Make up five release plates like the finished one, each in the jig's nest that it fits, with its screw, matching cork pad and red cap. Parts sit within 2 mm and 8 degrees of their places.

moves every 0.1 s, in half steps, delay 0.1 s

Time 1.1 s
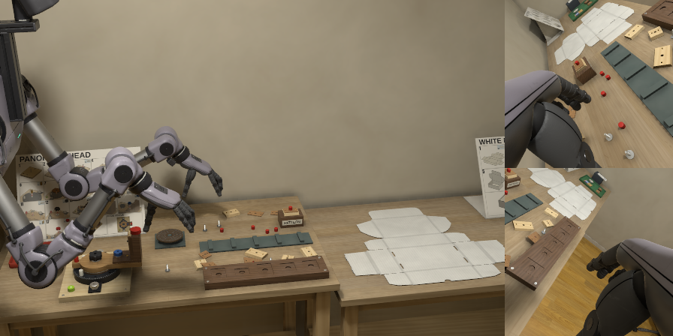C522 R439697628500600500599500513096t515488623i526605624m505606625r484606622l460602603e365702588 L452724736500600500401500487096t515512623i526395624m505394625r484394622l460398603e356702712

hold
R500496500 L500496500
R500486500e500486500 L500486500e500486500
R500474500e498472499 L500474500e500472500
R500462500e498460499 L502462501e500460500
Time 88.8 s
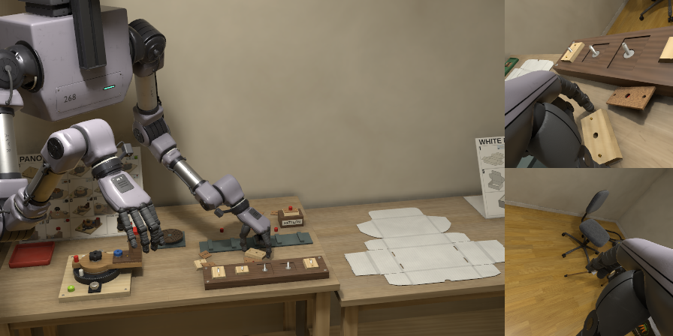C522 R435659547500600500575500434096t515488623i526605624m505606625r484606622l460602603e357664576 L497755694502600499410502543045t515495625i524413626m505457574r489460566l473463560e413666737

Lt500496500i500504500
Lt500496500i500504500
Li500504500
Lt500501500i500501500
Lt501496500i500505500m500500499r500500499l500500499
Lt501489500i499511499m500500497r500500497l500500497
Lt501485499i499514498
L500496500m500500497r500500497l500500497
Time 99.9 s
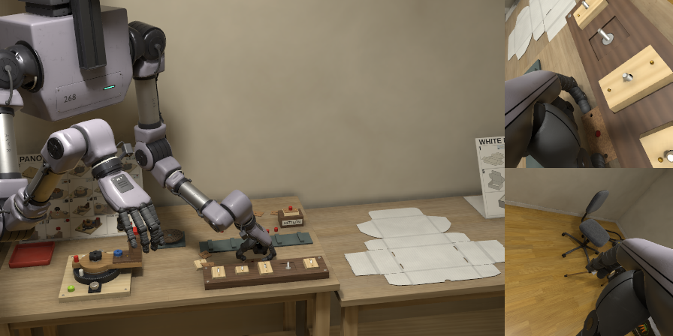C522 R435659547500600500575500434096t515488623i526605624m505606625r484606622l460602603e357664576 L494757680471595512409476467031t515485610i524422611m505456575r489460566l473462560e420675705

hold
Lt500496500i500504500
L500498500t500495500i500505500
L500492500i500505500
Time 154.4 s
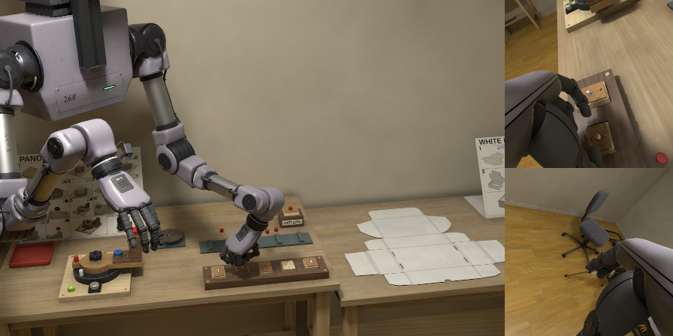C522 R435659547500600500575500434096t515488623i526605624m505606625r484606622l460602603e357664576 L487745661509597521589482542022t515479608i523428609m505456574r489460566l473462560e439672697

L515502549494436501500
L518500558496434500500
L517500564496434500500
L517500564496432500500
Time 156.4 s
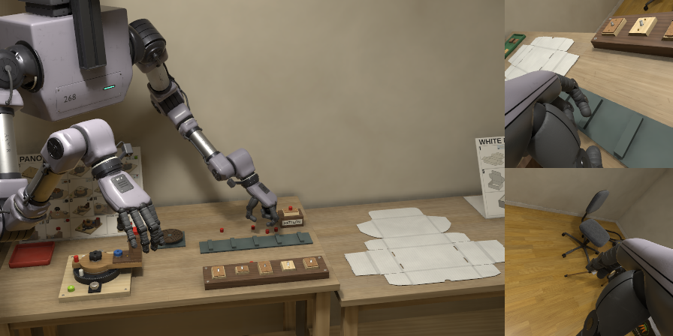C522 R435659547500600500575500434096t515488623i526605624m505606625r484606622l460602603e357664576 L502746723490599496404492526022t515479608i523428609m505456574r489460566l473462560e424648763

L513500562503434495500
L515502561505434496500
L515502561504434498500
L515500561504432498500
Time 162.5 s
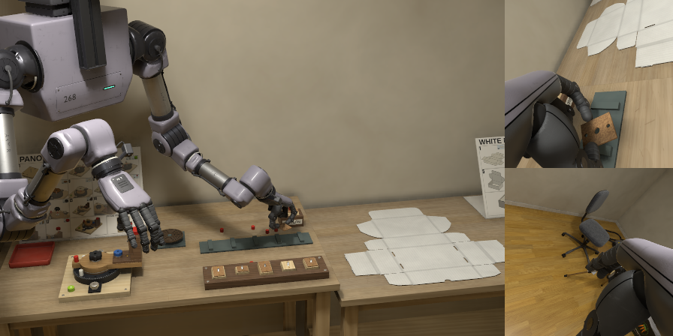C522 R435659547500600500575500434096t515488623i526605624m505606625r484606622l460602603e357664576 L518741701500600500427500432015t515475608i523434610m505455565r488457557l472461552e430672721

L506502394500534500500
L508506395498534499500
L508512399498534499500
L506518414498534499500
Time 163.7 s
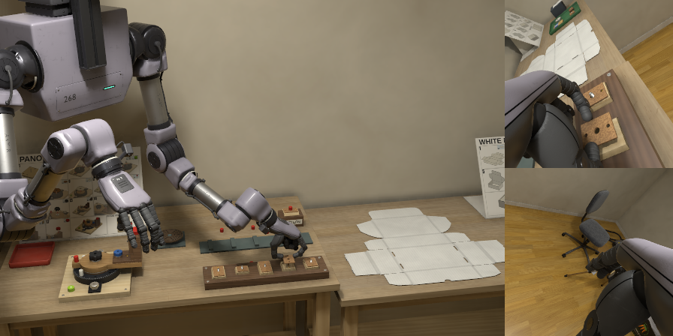C522 R435659547500600500575500434096t515488623i526605624m505606625r484606622l460602603e357664576 L520747667500600500404500472015t515475608i523434610m505455565r488457557l472461552e430674700

hold
L500502500500498500500
L497508501497496501500t501496499
L496514500497496501500
L497516501
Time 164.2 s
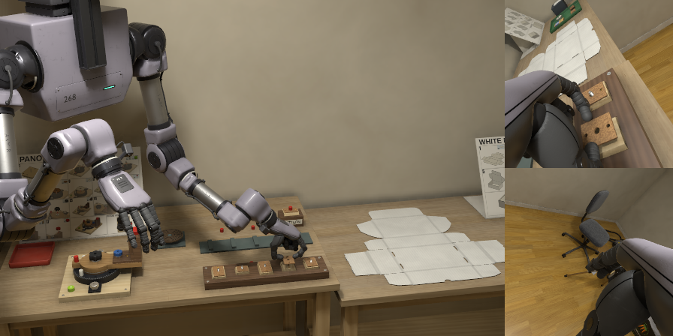C522 R435659547500600500575500434096t515488623i526605624m505606625r484606622l460602603e357664576 L520749667500600499405500470015t515475609i523434610m505455565r488457557l472461552e430674700

L500514500500498500500
L501512503
L499510502
L500508500
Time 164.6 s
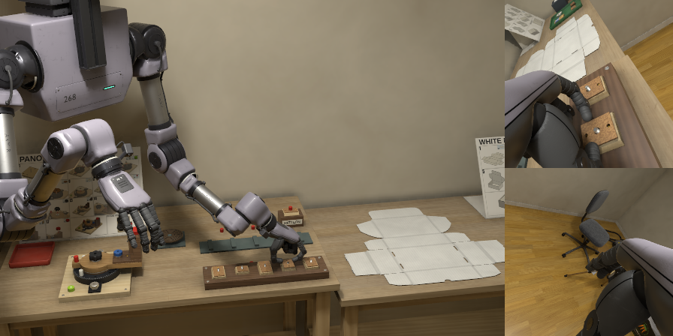C522 R435659547500600500575500434096t515488623i526605624m505606625r484606622l460602603e357664576 L520751667500600499405500470015t515475609i523434610m505455565r488457557l472461552e431674699

hold
hold
hold
Lt501498499i500503499
Lt499500500i500501500
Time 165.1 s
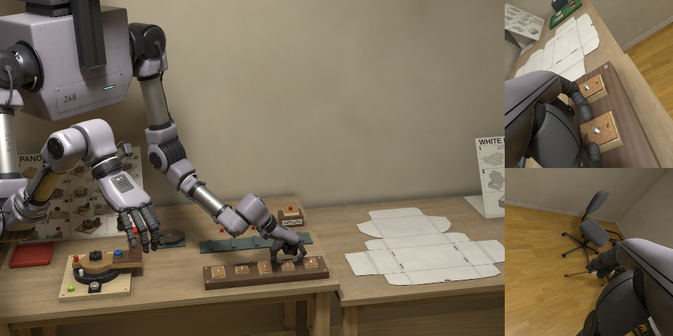C522 R435659547500600500575500434096t515488623i526605624m505606625r484606622l460602603e357664576 L520752667500600499405500469015t516475609i523434610m505455565r488457557l472461552e431674699

Lt500501500i500499500
hold
Lt500502500i500498500
Lt500504500i500495500m500501504r500502504l500501503
Lt500503500m500501507r500502506l500501505
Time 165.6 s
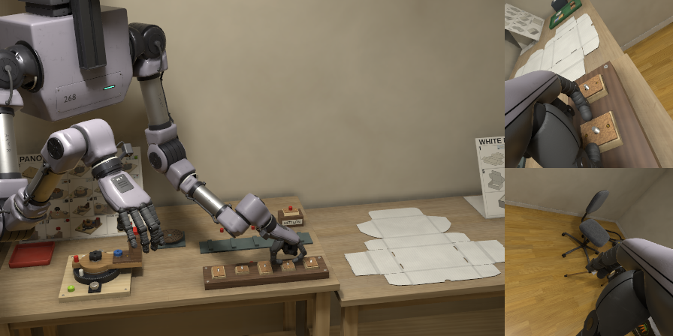C522 R435659547500600500575500434096t515488623i526605624m505606625r484606622l460602603e357664576 L520752667500600499405500469018t515477609i523433610m505455565r488457557l472461552e431674699

Lt500501500m500501507r500502506
Lm500500505r500501505l500501504
Ll500501503
L500496500
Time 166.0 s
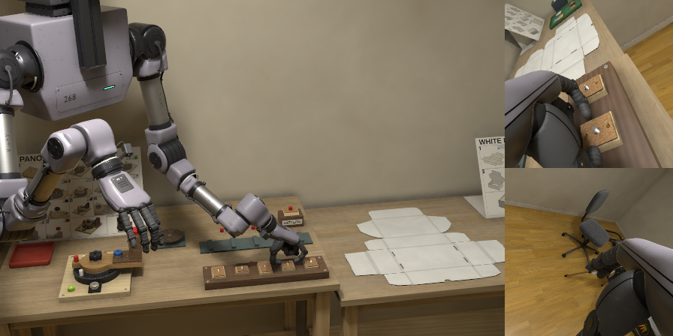C522 R435659547500600500575500434096t515488623i526605624m505606625r484606622l460602603e357664576 L520752667500600499405500469021t515479609i523429610m505457573r489460565l473462558e431674699

L500488500m500500501
L499482502t500496500i499504500
L499486502t500495500i499505500
L499492506i499505500
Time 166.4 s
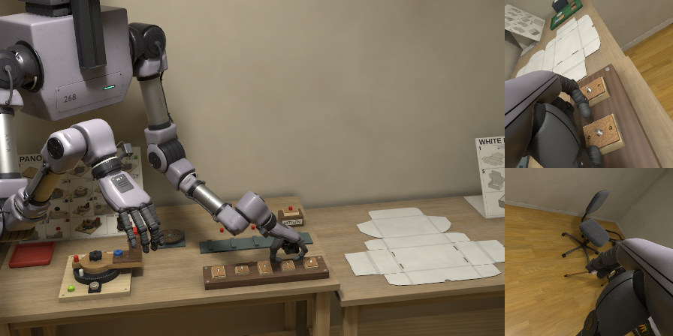C522 R435659547500600500575500434096t515488623i526605624m505606625r484606622l460602603e357664576 L520749667500600499405500469018t515477609i523431610m505457574r489460566l473462559e430674700

L495496516500498500500i499504500
L488498535500496500500t500499500i500502500
L480502556500494500500t500498500
L475504576500494500500t500501500i500501500
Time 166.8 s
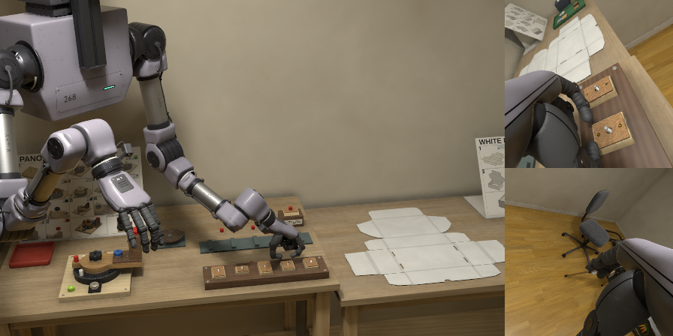C522 R435659547500600500575500434096t515488623i526605624m505606625r484606622l460602603e357664576 L518749672500600499405500468012t515474609i522436610m505457574r489460566l473462559e427674706

L471502590502494501500t501499499i500503499m500500499r500500499l500500499
L470502594500494500500t500499500i500500499m500500501r500500501l500500501
L467500600500496500500t500498500i500499500m500500501r500500501l500500501
L463500602500496500500
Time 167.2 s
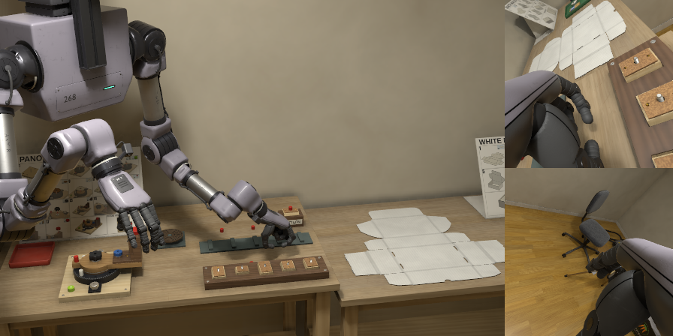C522 R435659547500600500575500434096t515488623i526605624m505606625r484606622l460602603e357664576 L512749691500600499407500463010t516472608i522437609m505457574r489460566l473463559e421672723

L461502603502494501500
L461502598502494501500
L464498597501494498500
L464496597500494500500
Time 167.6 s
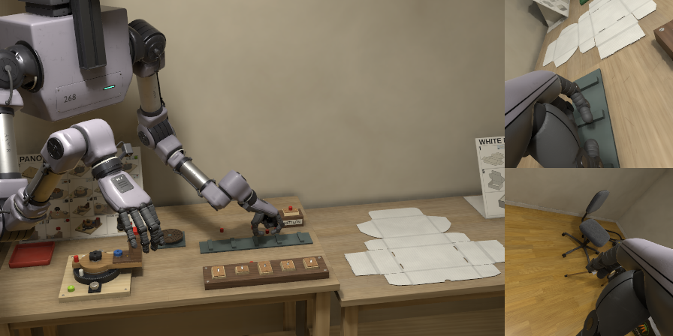C522 R435659547500600500575500434096t515488623i526605624m505606625r484606622l460602603e357664576 L504749713500600500408500460010t516472608i522436610m505457575r489460566l473462560e416664741

L465496596500494500500
L469500584500494500500
L473506570500494500500
L480514551
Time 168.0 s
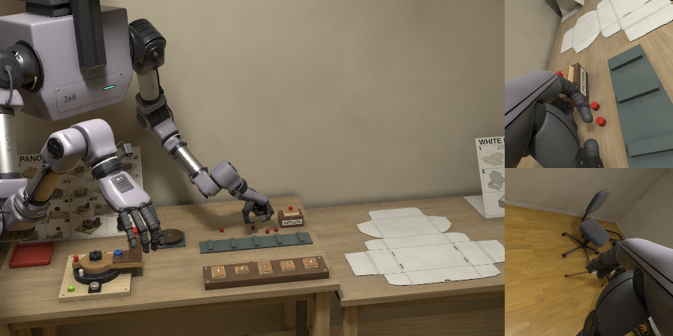C522 R435659547500600500575500434096t515488623i526605624m505606625r484606622l460602603e357664576 L497749732500600499410500456010t516472608i522436610m505457575r489460566l473462560e414655755

L487516532502496501500
L493514519
hold
L499502502
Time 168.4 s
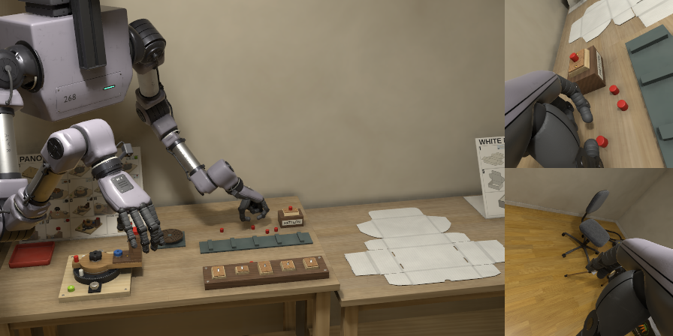C522 R435659547500600500575500434096t515488623i526605624m505606625r484606622l460602603e357664576 L494752738500600500411500454010t516472608i522436610m505457575r489460566l473462560e414654756

hold
hold
L502512501
L502524501
L500528500
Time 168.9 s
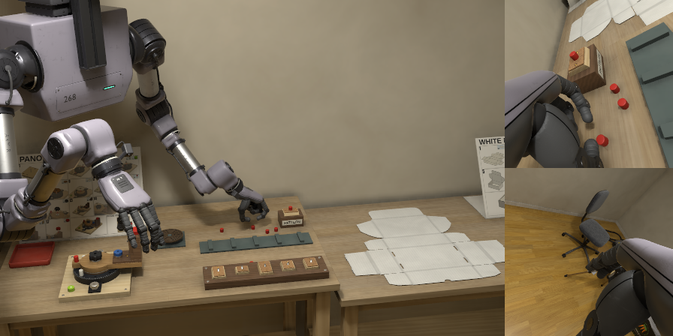C522 R435659547500600500575500434096t515488623i526605624m505606625r484606622l460602603e357664576 L494753739500600500411500454010t516472608i522436610m505457575r489460566l473462560e414656754

L502524501t500499500i500502500
L502518501t500495500i500505500
L501510498
L498506499i500505500
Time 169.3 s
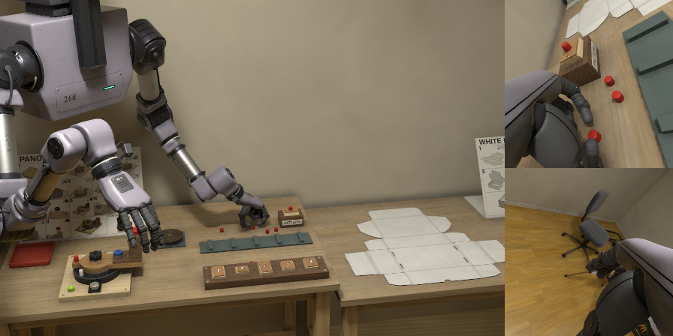C522 R435659547500600500575500434096t515488623i526605624m505606625r484606622l460602603e357664576 L495758739500600500411500454006t516469609i522439610m505457575r489460566l473462560e415658751

Lt500498500i500505500
Lt500498500i500505500
Lt500502500i500501500
Lt500499498i500502498m500500499r500500499l500500499
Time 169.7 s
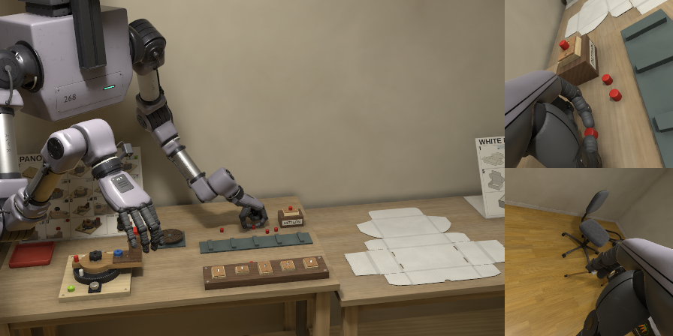C522 R435659547500600500575500434096t515488623i526605624m505606625r484606622l460602603e357664576 L495758738500600500411500454001t515467609i522444610m505457575r489460566l473462560e415658751

L499498502t501496497i500504497m500500497r500500497l500500497
L498492499t501493497i500505497
L499484497t501495498m500500497r500500497l500500497
L503472488t501493498i500506497m500500497r500500497l500500498
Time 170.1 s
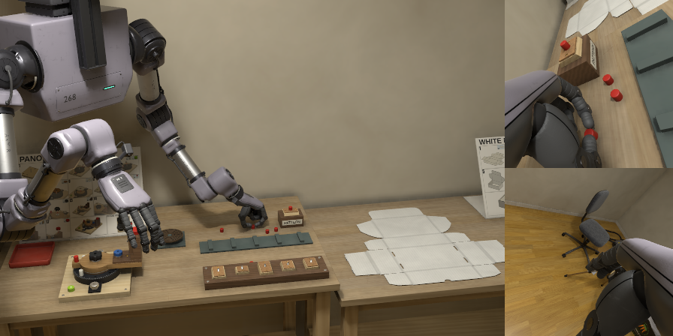C522 R435659547500600500575500434096t515488623i526605624m505606625r484606622l460602603e357664576 L494757738500600500411500454001t515466608i522444609m505457572r489460564l473462557e414657752

L510458473m500500497r500500497l500500498
L518446452m500500497r500500497l500500498
L526442434m500500497r500499497l500500498
L531454416
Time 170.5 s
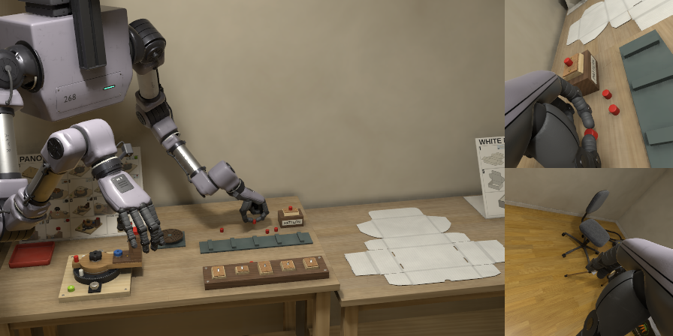C522 R435659547500600500575500434096t515488623i526605624m505606625r484606622l460602603e357664576 L497748731500600500411500454001t515466608i522444609m505456568r489460560l473462554e414657753

L532474405500500500500m500500497r500499498l500499498
L533490396
L534500399m500500497r500499498
L536502400m500499498l500499499
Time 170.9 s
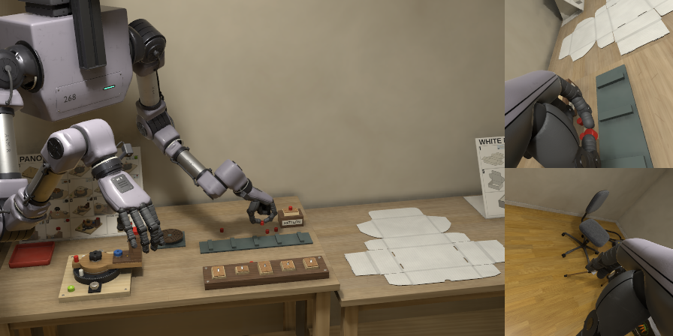C522 R435659547500600500575500434096t515488623i526605624m505606625r484606622l460602603e357664576 L504743711500600500411500454001t515466608i522444609m505456565r488459557l473462552e417667737

L538502399
L537502401
L537500398
L536500403
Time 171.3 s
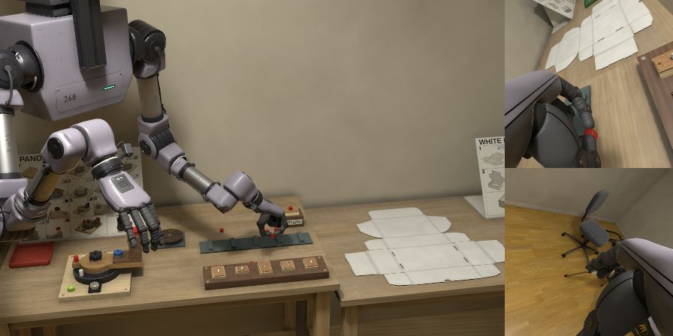C522 R435659547500600500575500434096t515488623i526605624m505606625r484606622l460602603e357664576 L512743689500600500411500454001t515466608i522444609m505455563r488458556l472461552e422673716

L535498404
L530498417
L524500435
L516506456
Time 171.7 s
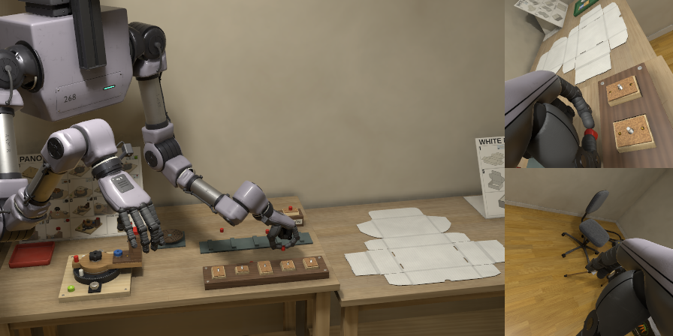C522 R435659547500600500575500434096t515488623i526605624m505606625r484606622l460602603e357664576 L518743671500600500411500454001t515466608i522444609m505455563r488458556l472461552e429674699

L510508473
L504508486
hold
hold
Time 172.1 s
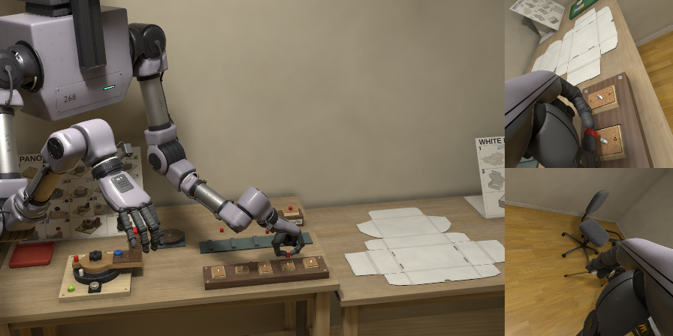C522 R435659547500600500575500434096t515488623i526605624m505606625r484606622l460602603e357664576 L520744665500600500411500454001t515466608i522444609m505455563r488458556l472461552e431674695

hold
L501510498
L500520496
L500518496
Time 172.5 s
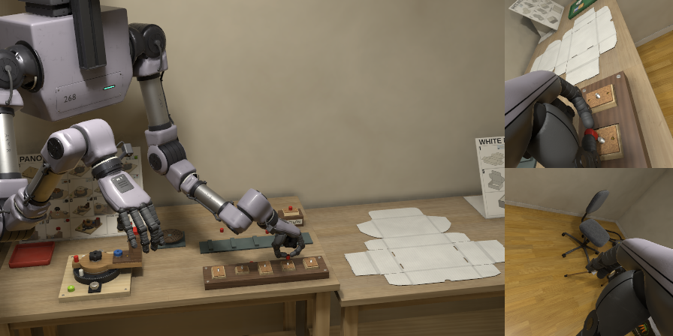C522 R435659547500600500575500434096t515488623i526605624m505606625r484606622l460602603e357664576 L520746665500600500411500454001t515466608i522444609m505455563r488458556l472461552e432674694

L499512497
L499508502
L499506502
hold
